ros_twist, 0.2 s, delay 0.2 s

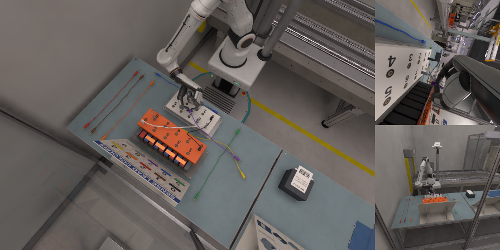R 537 -14 126, 79 45 -42, -48 88 3, 0, tips 25 51 154, 27 77 157, 9 64 88, -14 61 79, -31 59 72. Base. Camera 942 165 1113, -32 -14 -94, -54 84 5

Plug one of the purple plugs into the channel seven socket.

twist: {linear: {x: 0.000, y: -0.003, z: -0.002}, angular: {x: 0.00, y: 0.00, z: 0.00}}
gripper: {position: 0.000}
thumb: {thumb_x: -0.002, thumb_y: -0.030, thumb_z: 0.020}
index: {index_x: -0.006, index_y: 0.029, index_z: 0.019}
middle: {middle_x: 0.000, middle_y: 0.000, middle_z: 0.000}
ring: {ring_x: 0.000, ring_y: 0.000, ring_z: 0.000}
little: {little_x: 0.000, little_y: 0.000, little_z: 0.000}
cmd_vel: {linear: {x: 0.000, y: 0.000}, angular: {z: 0.00}}
